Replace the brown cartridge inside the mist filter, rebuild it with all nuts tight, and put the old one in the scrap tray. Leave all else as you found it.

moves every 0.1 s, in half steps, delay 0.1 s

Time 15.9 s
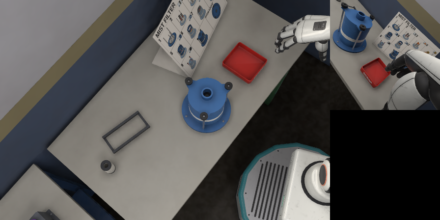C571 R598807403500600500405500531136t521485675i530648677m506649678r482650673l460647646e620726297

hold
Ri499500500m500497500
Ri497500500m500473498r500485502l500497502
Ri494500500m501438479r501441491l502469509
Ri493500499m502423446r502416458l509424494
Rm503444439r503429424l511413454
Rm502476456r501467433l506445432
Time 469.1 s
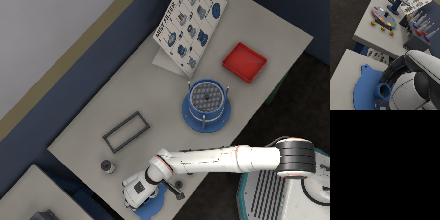C571 R446853277500600500415500447038t521535677i534594678m508594678r485561579l468559572e564745293

Rt500499500i500502500m500502500l501500500
Rt500498500i500503500m500503500
Rt500492500i500508500m500509500r501497504l501498503
Rt500490500i500511500m500511500r501496505l501496505
Rt500493500r500497509l500499506
Rr500499505l501499504
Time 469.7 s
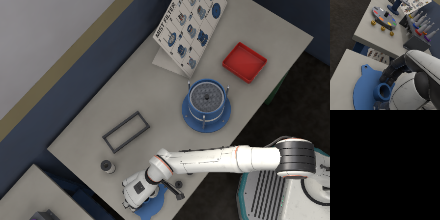C571 R446853277500600500415500447058t521526677i534605678m508605678r486558584l469556576e564745293

Rm501501500
Rr500500503l501500502
Rl500500502
Rr500500503l500500502
Rr500500503l500500502
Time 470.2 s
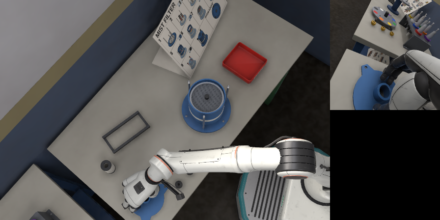C571 R446853277500600500415500447061t521525677i534607678m509607678r486557591l469556581e564745293

Rr500500503l500500502
Rl500500503
R502496501
R501488502r500500501l501500502
R501476502
R504462501
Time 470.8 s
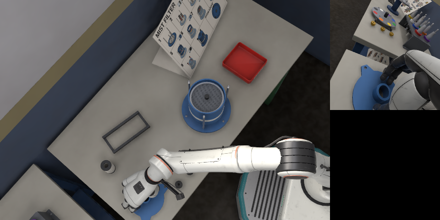C571 R446851277500600500415500447061t521525677i534607678m509607678r486557594l470556585e564744293

R502448501
R500432500
R502420501
R504414501500496500500
R504412501
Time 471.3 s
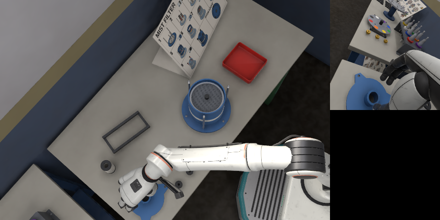C571 R446832277499600500416500446061t521525677i534607678m509607678r486557594l470556585e570740292

R501412502500496500500
R501412502500494500500
R503414505501494498500
R509416511499494498500
R517420520
